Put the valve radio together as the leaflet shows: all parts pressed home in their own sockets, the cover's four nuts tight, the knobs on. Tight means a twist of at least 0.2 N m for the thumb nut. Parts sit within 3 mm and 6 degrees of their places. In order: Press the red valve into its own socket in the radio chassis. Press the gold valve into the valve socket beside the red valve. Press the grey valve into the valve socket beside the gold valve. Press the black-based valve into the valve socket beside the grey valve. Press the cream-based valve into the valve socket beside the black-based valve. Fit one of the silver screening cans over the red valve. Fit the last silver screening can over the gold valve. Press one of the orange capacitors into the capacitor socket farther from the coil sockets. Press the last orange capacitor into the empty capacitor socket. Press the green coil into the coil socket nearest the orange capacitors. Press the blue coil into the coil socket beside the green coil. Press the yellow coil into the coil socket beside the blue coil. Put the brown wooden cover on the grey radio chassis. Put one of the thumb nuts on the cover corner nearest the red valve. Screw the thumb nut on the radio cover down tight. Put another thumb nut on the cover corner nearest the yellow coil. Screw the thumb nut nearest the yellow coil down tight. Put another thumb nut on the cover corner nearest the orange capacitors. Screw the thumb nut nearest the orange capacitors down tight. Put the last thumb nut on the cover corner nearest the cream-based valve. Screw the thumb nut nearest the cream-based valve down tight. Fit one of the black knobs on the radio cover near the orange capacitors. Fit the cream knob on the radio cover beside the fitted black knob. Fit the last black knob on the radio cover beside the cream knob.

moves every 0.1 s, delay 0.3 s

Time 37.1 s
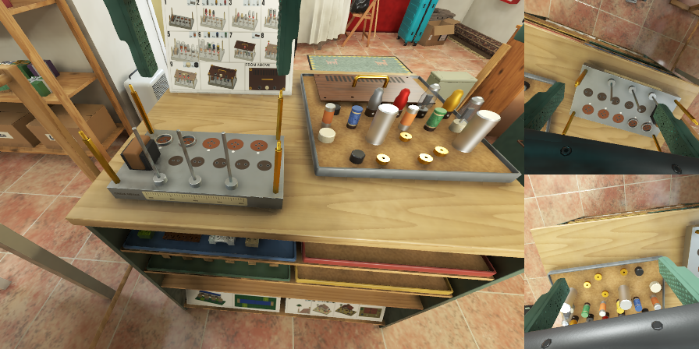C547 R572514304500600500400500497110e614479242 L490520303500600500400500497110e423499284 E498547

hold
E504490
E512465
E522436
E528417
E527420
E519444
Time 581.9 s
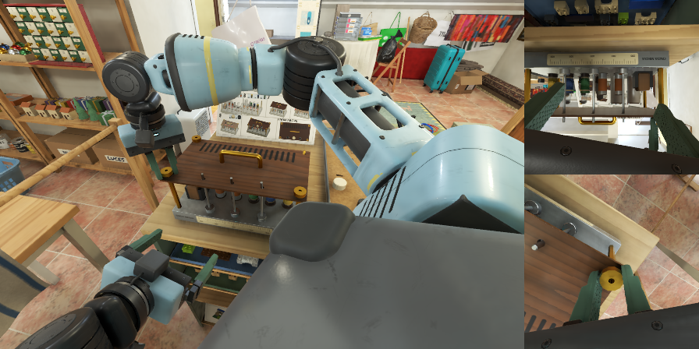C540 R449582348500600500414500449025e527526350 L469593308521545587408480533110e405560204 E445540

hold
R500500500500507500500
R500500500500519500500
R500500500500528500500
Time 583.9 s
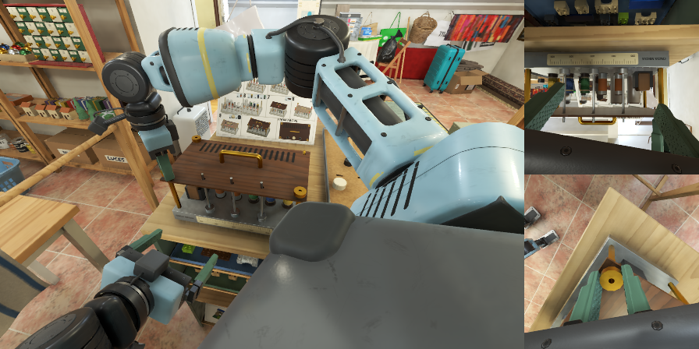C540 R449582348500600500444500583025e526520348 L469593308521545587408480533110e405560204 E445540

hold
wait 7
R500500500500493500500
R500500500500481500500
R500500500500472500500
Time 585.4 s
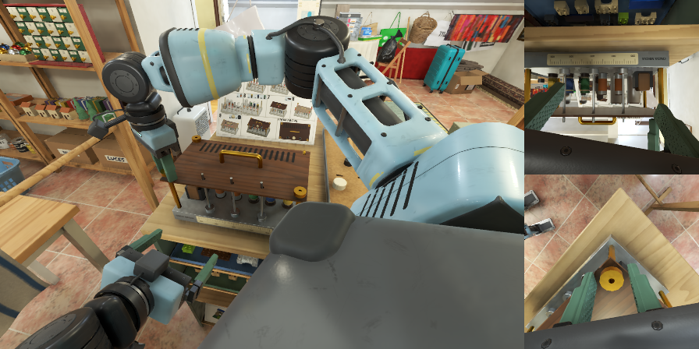C540 R449582348500600500426500567039e526520348 L469593308521545587408480533110e405560204 E445540

R500500500500469500500
R500500500500469500500
R500500499500468500500
R500500499500468500500
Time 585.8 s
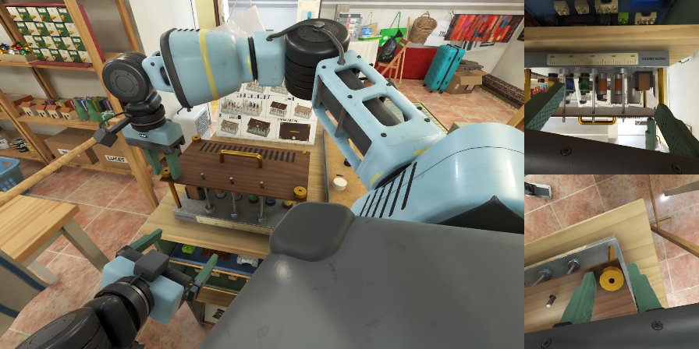C540 R449582348500600500404500526039e527521348 L469593308521545587408480533110e405560204 E445540

R500500500500469500500
R500500500500469500500
R500500500500469500500
R499500500500469500500
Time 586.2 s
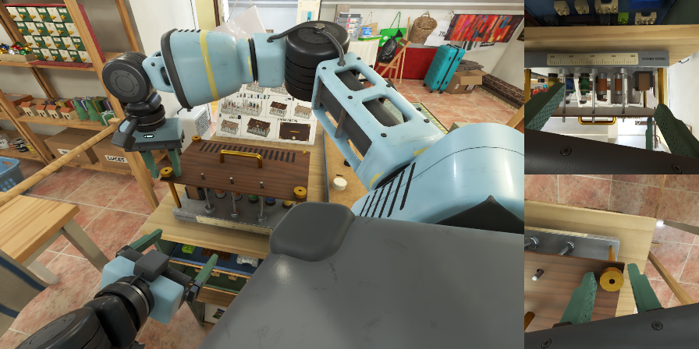C540 R449582348500600500402500480039e527521349 L469593308521545587408480533110e405560204 E445540

R499500501500469500500
R500500500500469500500
R500500500500469500500
R500500500500469500500
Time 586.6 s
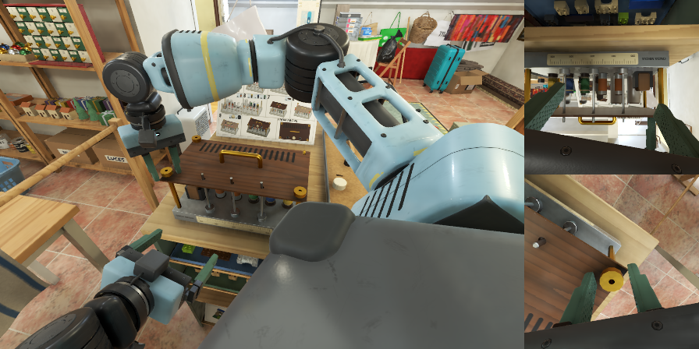C540 R450582348500600500422500438039e527522349 L469593308521545587408480533110e405560204 E445540

R500500500500469500500
R500500500500469500500
R500500500500469500500
R501500500500469500500
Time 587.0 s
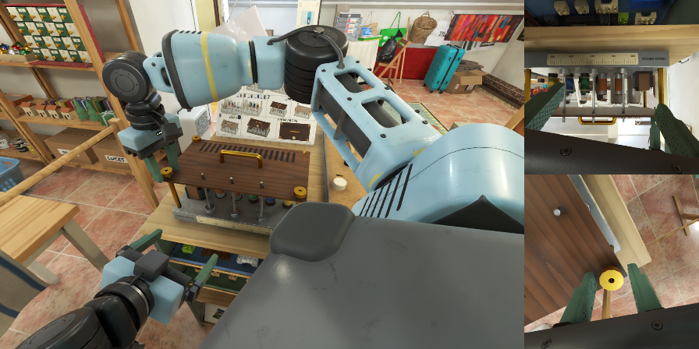C540 R449582348500600500458500409039e527523349 L469593308521545587408480533110e405560204 E445540

R501500500500469500500
R500500500500469500500
R500500500500469500500
R500500500501469500500
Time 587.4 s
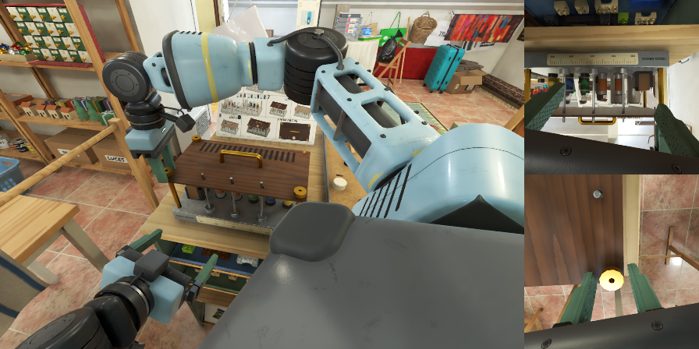C540 R450582348500600500503500400039e527523349 L469593308521545587408480533110e405560204 E445540

R500500500501475500500
R499500500500488500500
hold
hold
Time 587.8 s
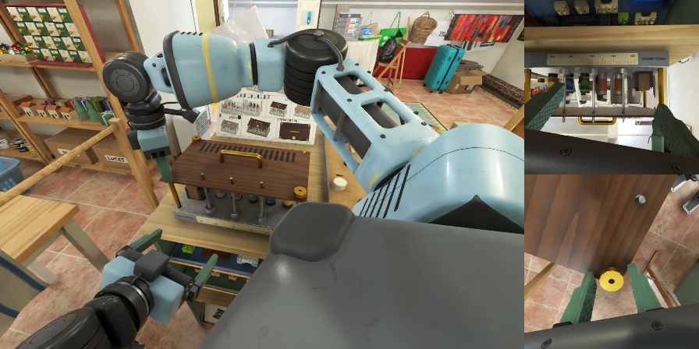C540 R450582348500600500547500412039e527524349 L469593308521545587408480533110e405560204 E445540

hold
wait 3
R500500499500500500497
hold
R500500500500500500497
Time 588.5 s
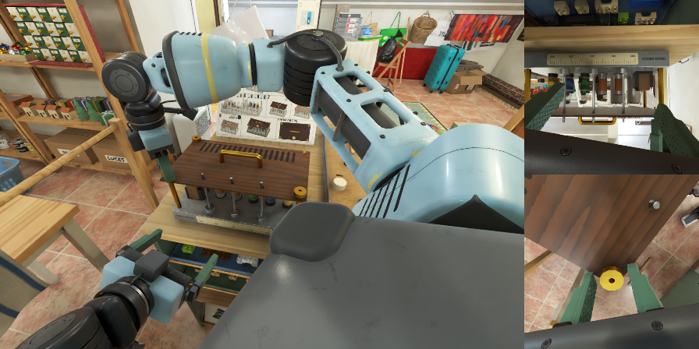C540 R449582348500600500556500417039e526524349 L469593308521545587408480533110e405560204 E445540

hold
R500500500500500500497
hold
R500500500500500500497
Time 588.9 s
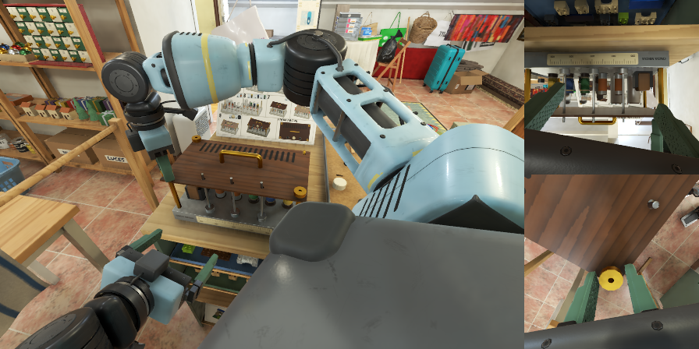C540 R449582348500600500556500417033e526524349 L469593308521545587408480533110e405560204 E445540

hold
R500500500500500500497
hold
R501500500500500500497
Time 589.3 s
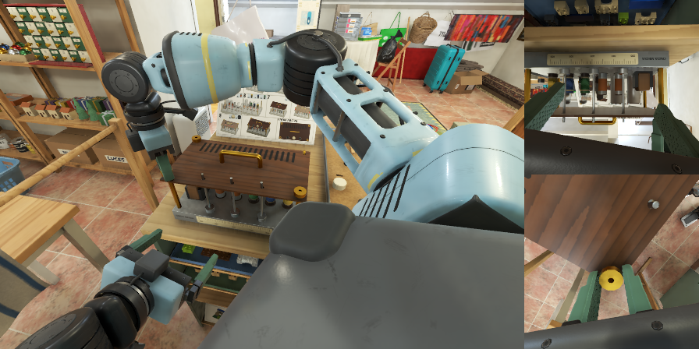C540 R449582348500600500556500417027e526524349 L469593308521545587408480533110e405560204 E445540

hold
R500500500500500500497
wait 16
R500500500500509500500
R500500500500525500500
R500500500500536500500
R500500500500539500500
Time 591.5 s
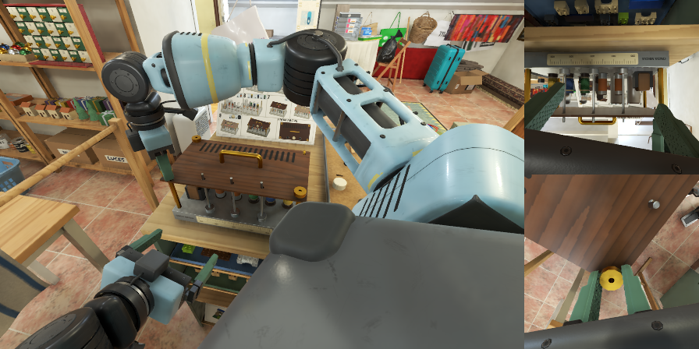C540 R449582348500600500556500417025e526524349 L469593308521545587408480533110e405560204 E445540

R500500500500540500500
R500500500500540500500
R501500500500540500500
R501500500500541500500
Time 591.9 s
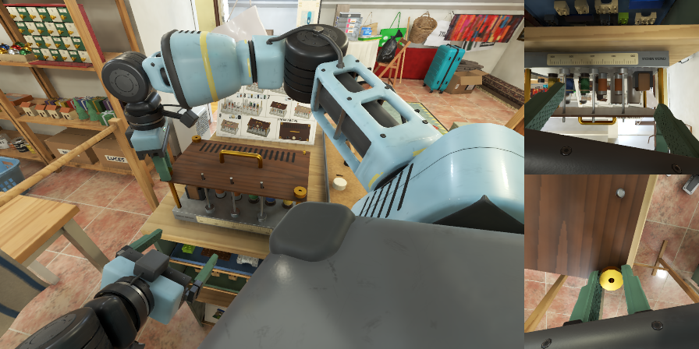C540 R449582348500600500514500401025e526522349 L469593308521545587408480533110e405560204 E445540

R501500500500541500500
R500500500500540500500
R500500500500540500500
R500500500500540500500
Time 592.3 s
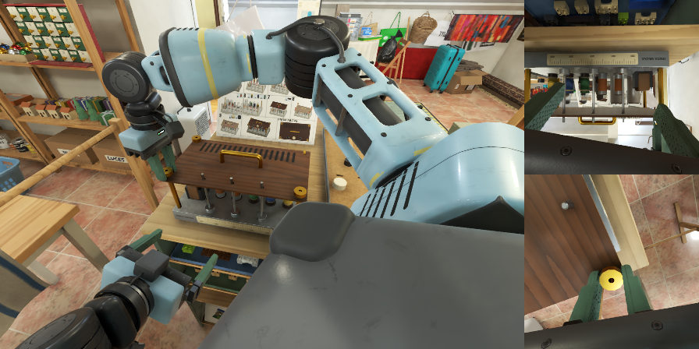C540 R449582348500600500455500411025e526519348 L469593308521545587408480533110e405559204 E445540

R500500500500540500500
R500500500499540500500
R500500500500540500500
R500500500500541500500
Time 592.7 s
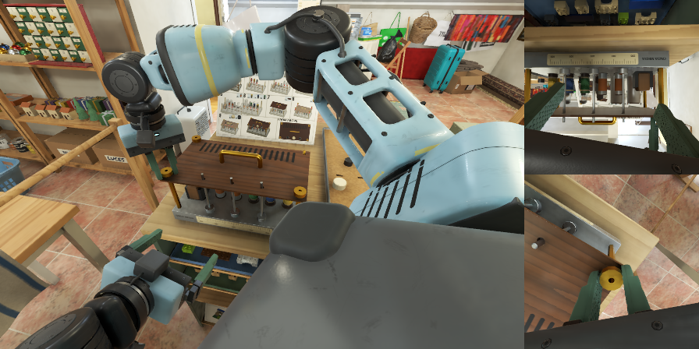C540 R449582348500600500413500451025e526517347 L469593308521545587408480533110e405560204 E445540

R500500500500541500500
R500500500500540500500
R500500500500540500500
R500500500500540500500
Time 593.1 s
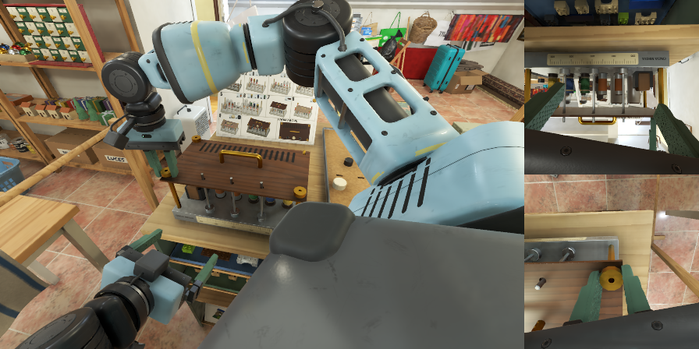C540 R449582348500600500400500509025e525514346 L469593308521545587408480533110e405560204 E445540

R500500500500540500500
R500500500500531500500
R500500500500515500500
R500500500500504500500
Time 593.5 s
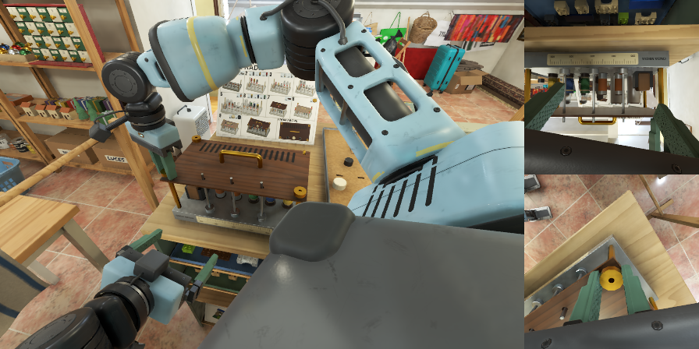C540 R449582348500600500423500564025e525510344 L469593308521545587408480533110e405560204 E445540

hold
hold
R500500500500500500514
hold
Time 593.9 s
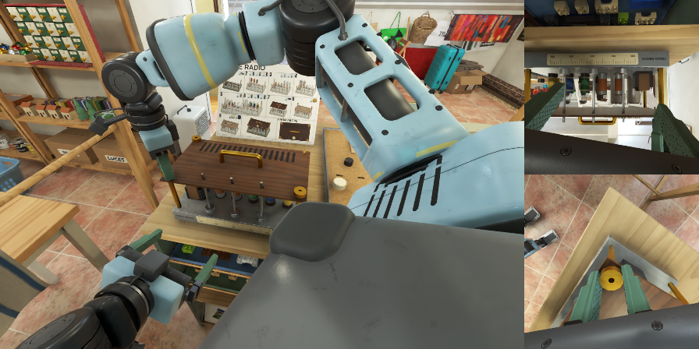C540 R449582348500600500444500583025e524509343 L469593308521545587408480533110e405560204 E445540

hold
hold
hold
hold
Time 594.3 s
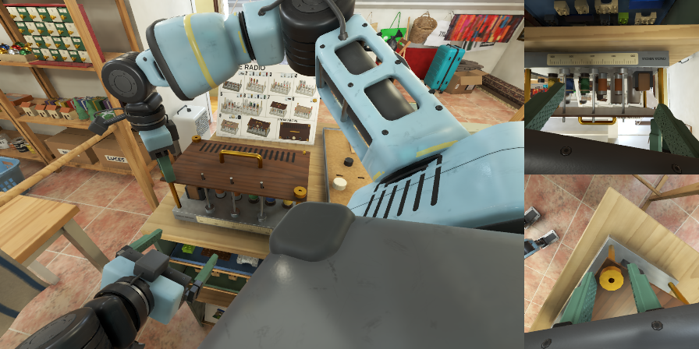C540 R449582348500600500444500583039e524509343 L469593308521545587408480533110e405560204 E445540

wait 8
R500500500500493500500
R500500500500481500500
R500500500500472500500
R499500500500469500500
R499500499500468500500
R500500499500469500500
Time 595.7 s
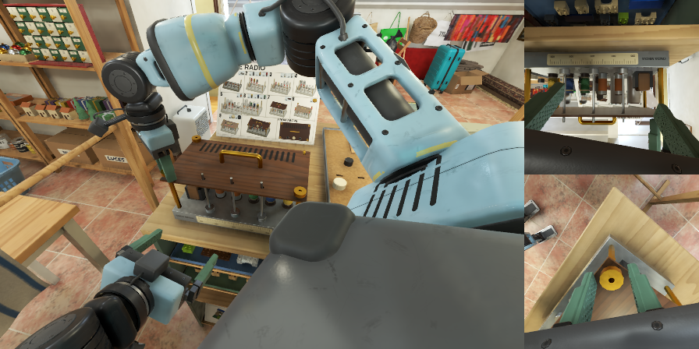C540 R450582348500600500434500575039e525509343 L469593308521545587408480533110e405560204 E445540

R500500500500469500500
R500500501500469500500
R500500500500469500500
R500500500500469500500
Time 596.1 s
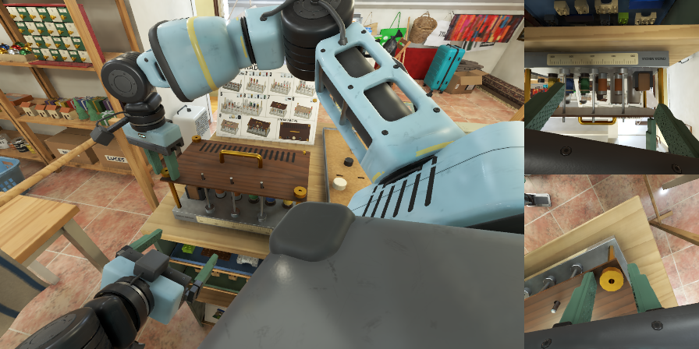C540 R449582348500600500407500537039e525511344 L469593308521545587408480533110e405560204 E445540

R500500500500469500500
R500500500500469500500
R500501500500469500500
R499500500500469500500
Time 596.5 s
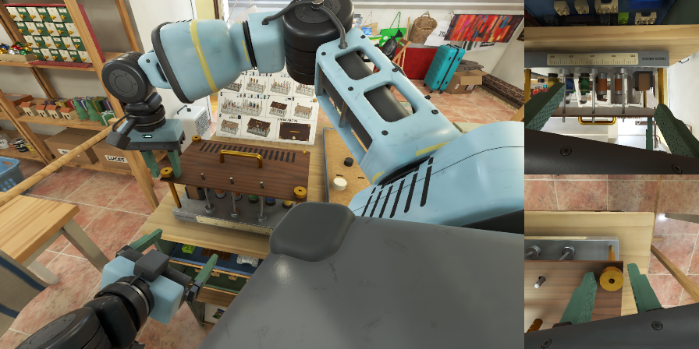C540 R449582348500600500400500492039e526513345 L469593308521545587408480533110e405560204 E445540

R500500500500469500500
R500500500500469500500
R500500500500469500500
R500500500500469500500
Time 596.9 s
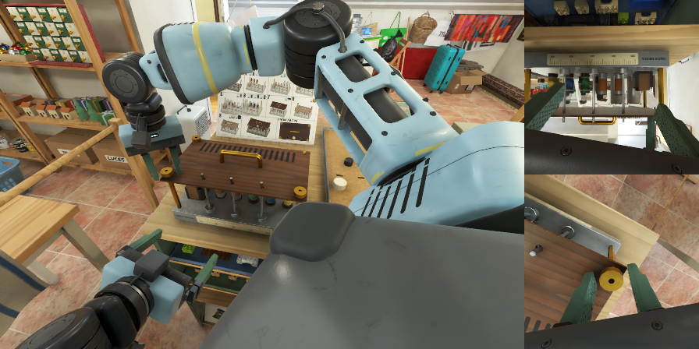C540 R449582348500600500415500448039e526515346 L469593308521545587408480533110e405560204 E445540

R500500500500469500500
R500500500500468500500
R500500500500469500500
R500500500500469500500
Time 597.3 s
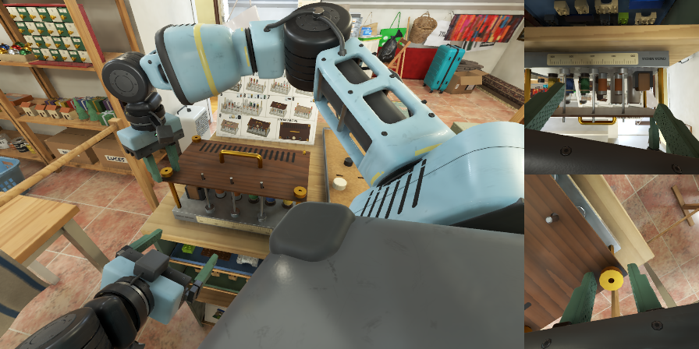C540 R449582348500600500447500415039e526516347 L469593308521545587408480533110e405560204 E445540

R500500500500469500500
R500500500500469500500
R500500500500469500500
R500500500500469500500
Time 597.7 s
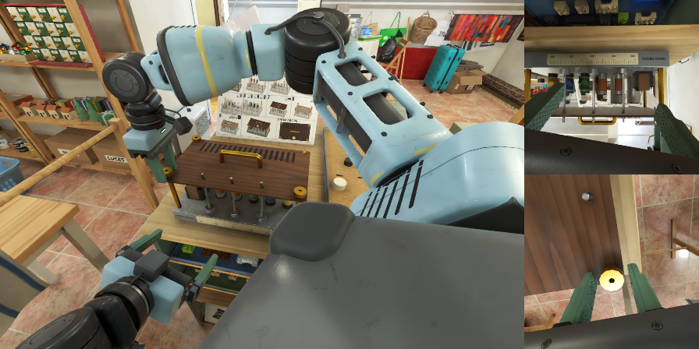C540 R449582348500600500491500400039e526518347 L469593308521545587408480533110e405560204 E445540

R500500500500469500500
R500500500500476500500
R500500500500488500500
hold
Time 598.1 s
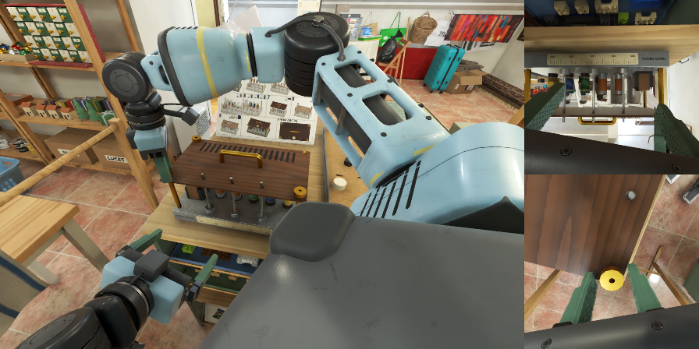C540 R449582348500600500537500407039e526519348 L469593308521545587408480533110e405560204 E445540

hold
hold
R501500500
hold
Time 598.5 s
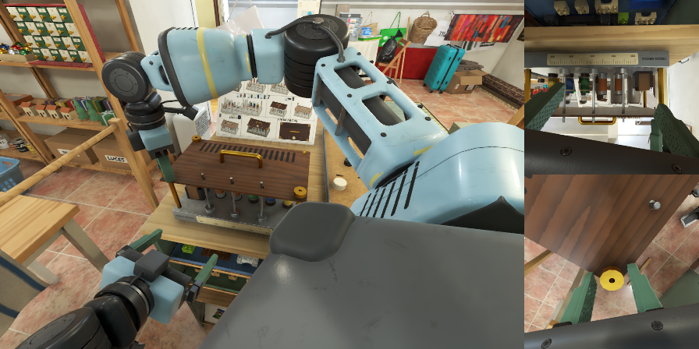C540 R449582348500600500556500417039e526519348 L469593308521545587408480533110e405560204 E445540

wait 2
R500500499500500500497
hold
R500500500500500500497
hold
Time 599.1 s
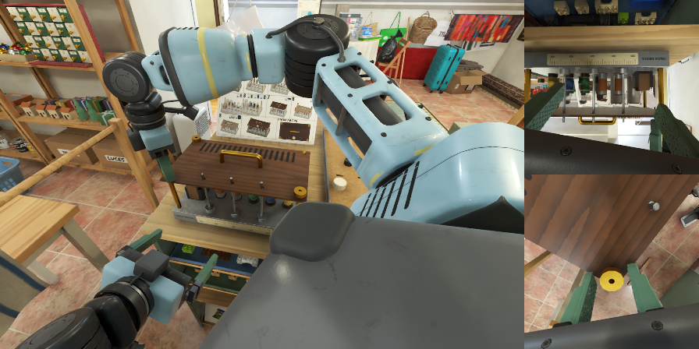C540 R450582348500600500556500417039e526519348 L469593308521545587408480533110e405560204 E445540

R500501500500500500497
hold
R500500500500500500497
hold
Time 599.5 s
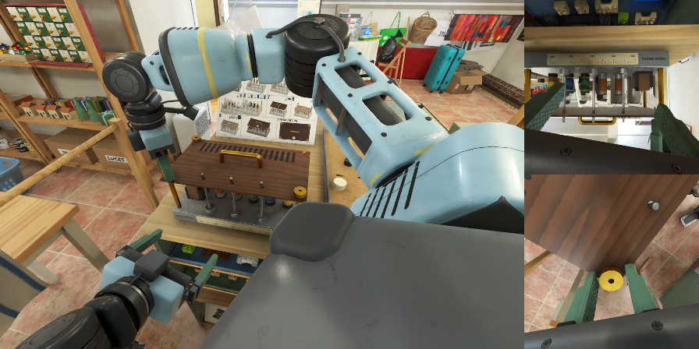C540 R450582348500600500556500417031e526519348 L469593308521545587408480533110e405560204 E445540

R500500500500500500497
R500500500
R500500500500500500497
hold
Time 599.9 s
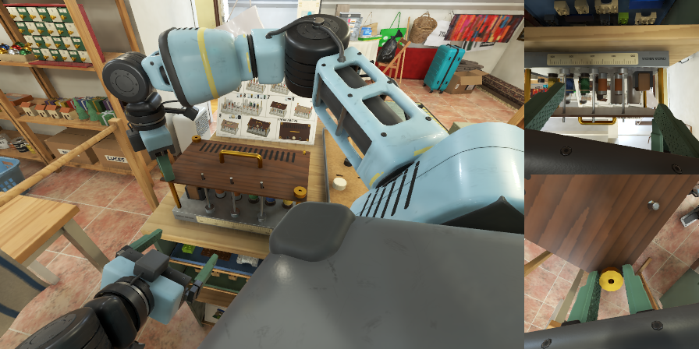C540 R450582348500600500556500417026e526519348 L469593308521545587408480533110e405560204 E445540

R500500500500500500497
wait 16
R500500500500509500500
R500500500500525500500
R500500500500536500500
R500500500500539500500
R500500500500540500500
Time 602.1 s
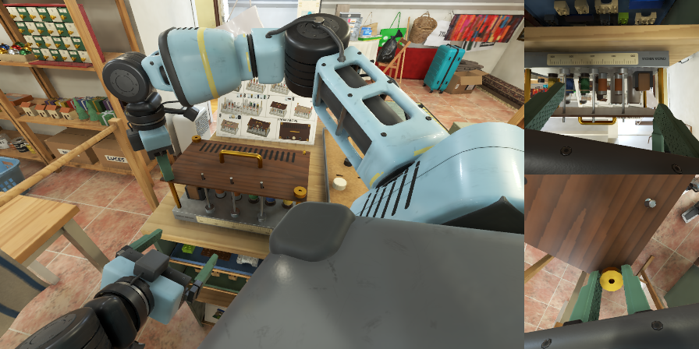C540 R450582348500600500548500412025e526519348 L469593308521545587408480533110e405560204 E445540

R500500499500540499500
R500500499500540499500
R500500500500541500500
R500500500500541500500
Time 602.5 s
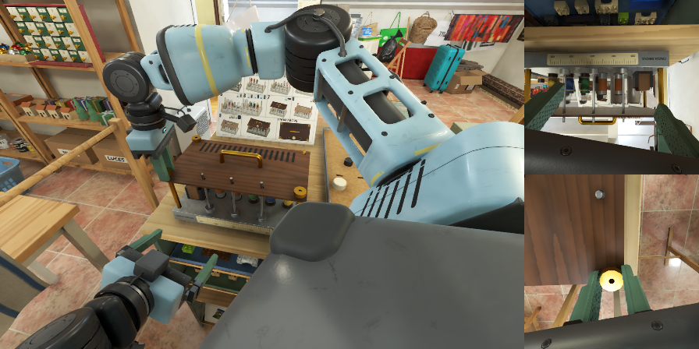C540 R450582348500600500491500400025e526517347 L469593308521545587408480533110e405560204 E445540

R500500500500540500500
R500500500500540500500
R500500500500540500500
R500500500500540500500
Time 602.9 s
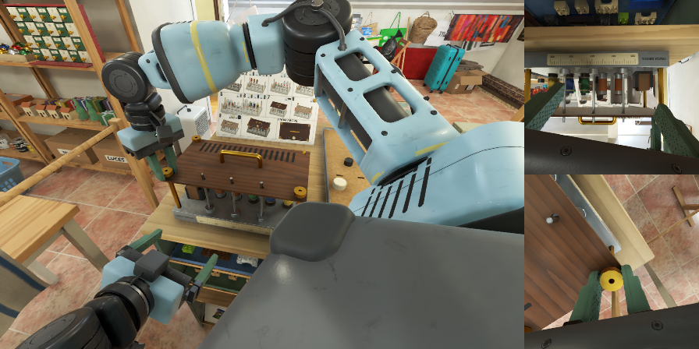C540 R450582348500600500436500423025e525514346 L469593308521545587408480533110e405560204 E445540

R500500500500540500500
R500500500500540500500
R500500500500540500500
R500500500500540500500
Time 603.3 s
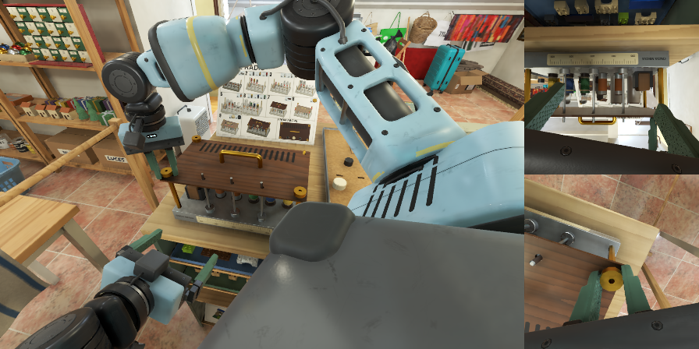C540 R449582348500600500404500472025e525511344 L469593308521545587408480533110e405560204 E445540

R500500500500541500500
R500500500500541500500
R500500500500540500500
R500500500500540500500
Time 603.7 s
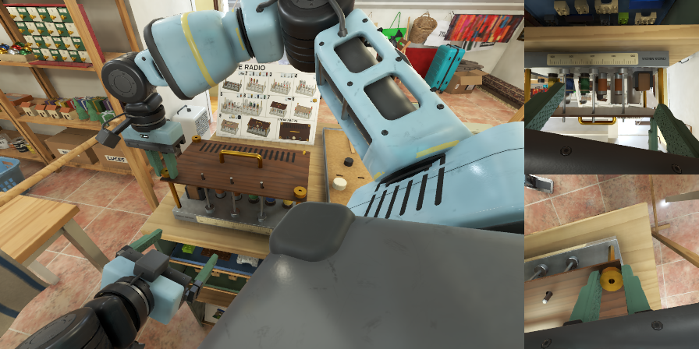C540 R449582348500600500405500531025e524507342 L469593308521545587408480533110e405560204 E445540

R500500500500531500500
R500500500500515500500
R500500500500504500500
hold
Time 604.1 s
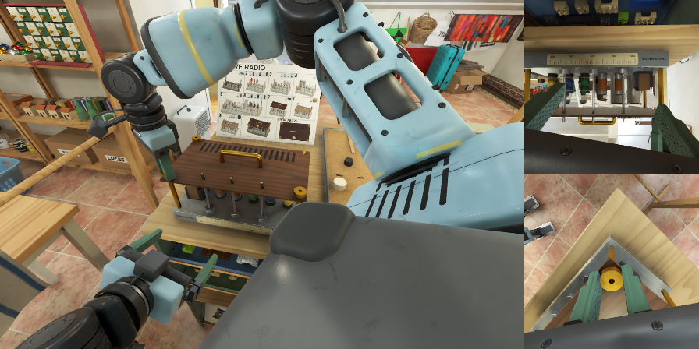C540 R449582348500600500438500578025e523506341 L469593308521545587408480533110e405560204 E445540

hold
R500500500500500500514
hold
hold
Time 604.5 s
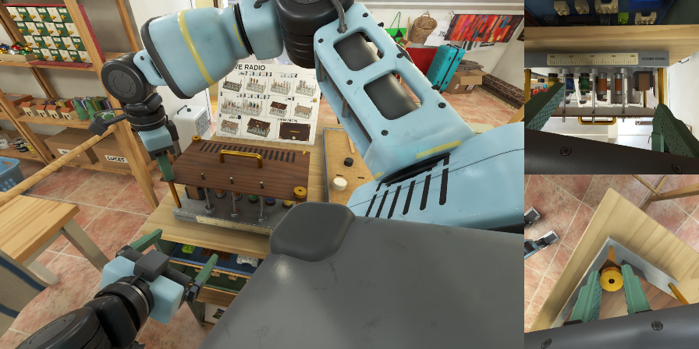C540 R449582348500600500444500583025e523506341 L469593308521545587408480533110e405560204 E445540

hold
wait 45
R500500500500508500500e502505504
R500500500500516500500e503509506
R500501500500519500500e503510507
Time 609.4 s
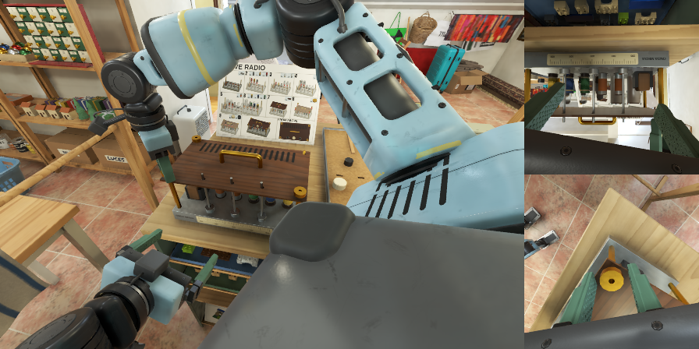C540 R449582348500600500444500583039e523506341 L469593308521545587408480533110e405560204 E445540

R500501500500519500500e503511507
R500499500500520500500
R501501500500519500500
R500499499500511500500
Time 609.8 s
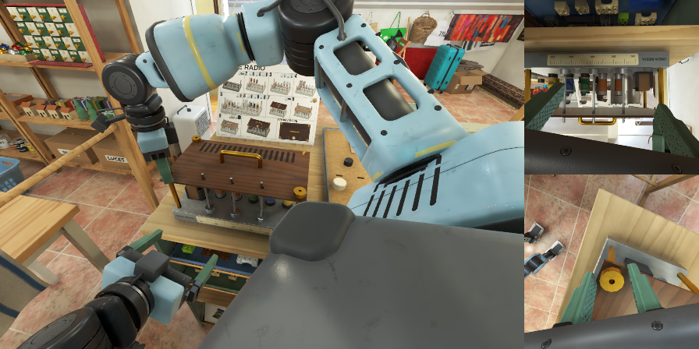C540 R449582348500600500463500593039e524509343 L469593308521545587408480533110e405560204 E445540

hold
hold
R500500501500500500500
R500500500500500500497
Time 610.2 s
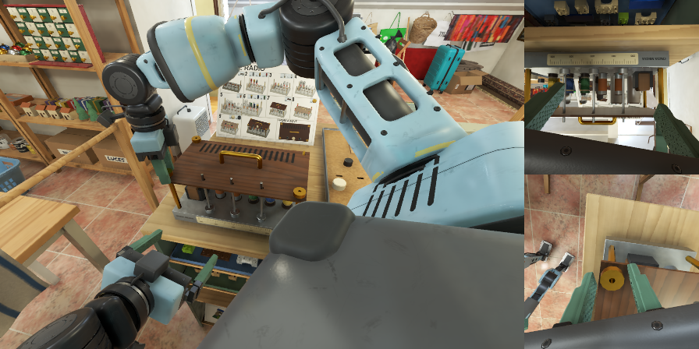C540 R449583348500600500484500599039e524510344 L469593308521545587408480533110e405560204 E445540

R500500500
R500500500500500500497
hold
R500500500500500500497
hold
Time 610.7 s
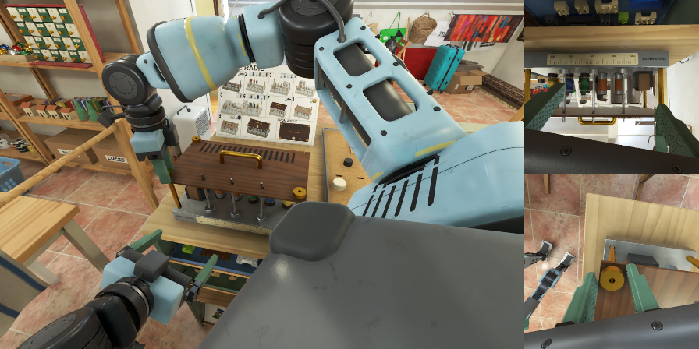C540 R449583348500600500484500599036e524510343 L469593308521545587408480533110e405560204 E445540

R500500500500500500497
hold
R500500500500500500497
hold
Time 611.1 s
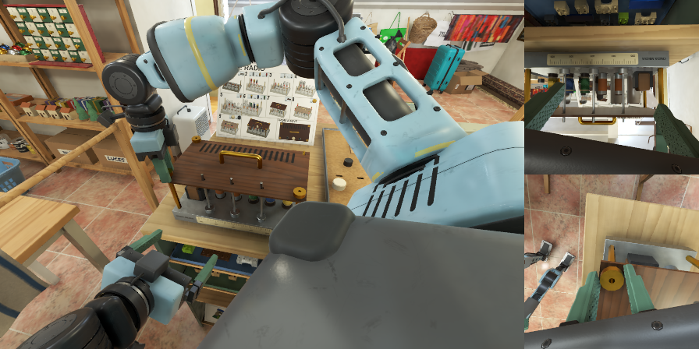C540 R449583348500600500484500599030e524510343 L469593308521545587408480533110e405560204 E445540

R500500500500500500497
hold
R500500500500500500497
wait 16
R500500500500502500500
R500500500500503500500
hold
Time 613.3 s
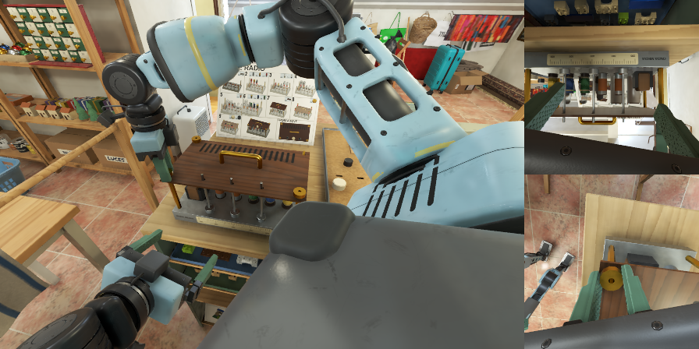C540 R449583348500600500484500599025e524510343 L469593308521545587408480533110e405560204 E445540

hold
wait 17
R500500500500500500514
hold
hold
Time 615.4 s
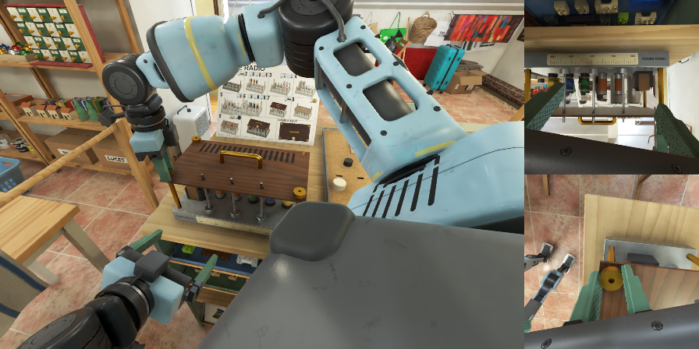C540 R449583348500600500487500599025e524510343 L469593308521545587408480533110e405560204 E445540

hold
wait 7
R500500500500498500500
R500500500500491500500
R500500500500483500500
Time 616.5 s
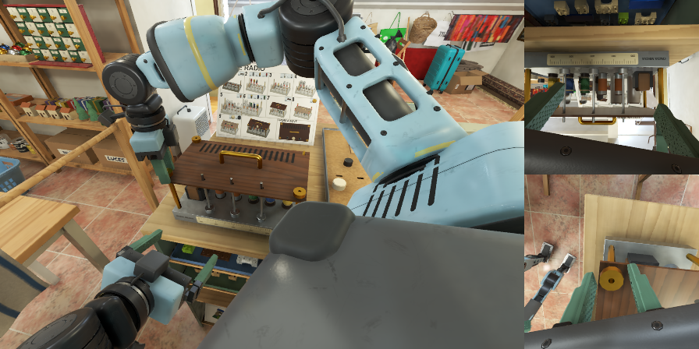C540 R449583348500600500487500599039e524510343 L469593308521545587408480533110e405560204 E445540

R500500500500480500500
R500500500500479500500
R500500500500479500500
R500500500500481500500
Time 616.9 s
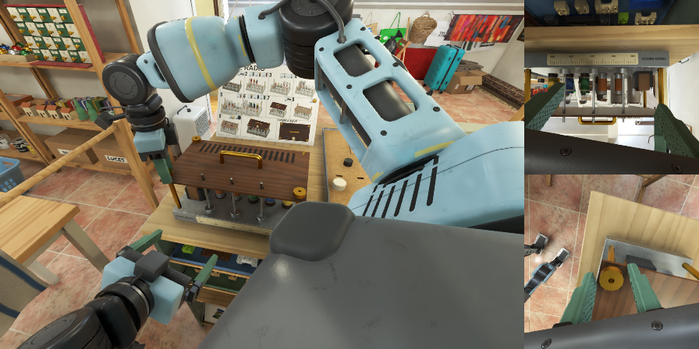C540 R449583348500600500470500595039e524510344 L469593308521545587408480533110e405560204 E445540

R499500500500489500500
hold
hold
hold
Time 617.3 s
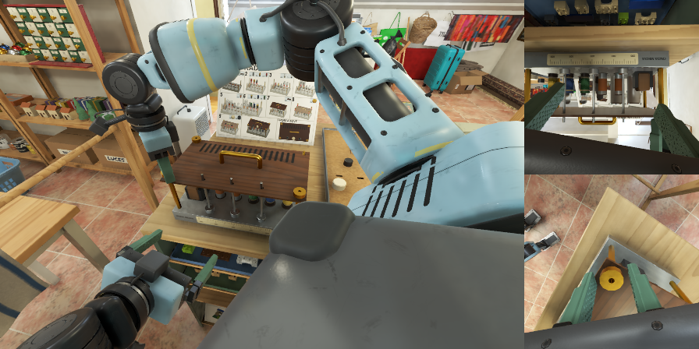C540 R449583348500600500444500583039e525511344 L469593308521545587408480533110e405560204 E445540

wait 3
R501500500500500500497
hold
R500500500500500500497
R500500500500500500497
R500500500500500500497
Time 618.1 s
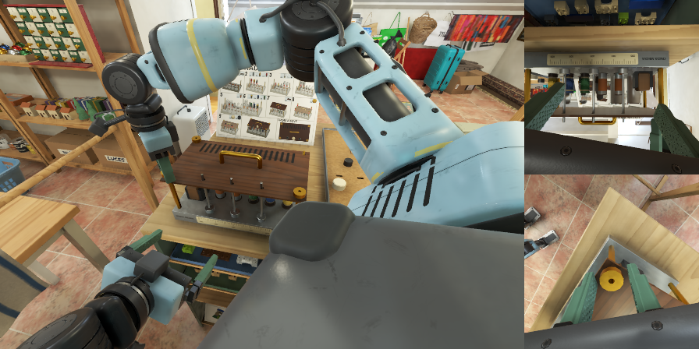C540 R449583348500600500444500583036e525511344 L469593308521545587408480533110e405560204 E445540

R500500500500500500497
R500500500500500500497
R500500500500500500497
R500500500500500500497
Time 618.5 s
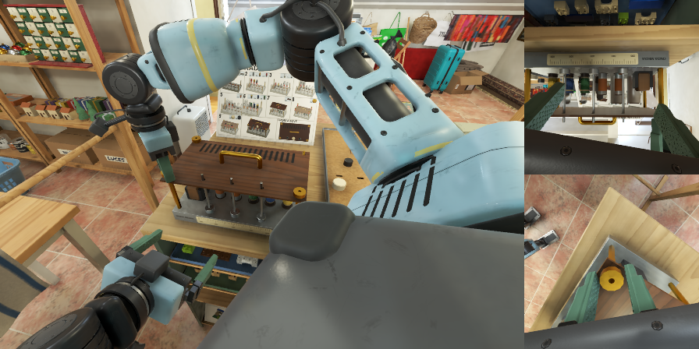C540 R449583348500600500444500583030e525511344 L469593308521545587408480533110e405560204 E445540

R500500500500500500497
R500500500500500500497
R500500500500500500497
hold
R500500500500500500497
hold
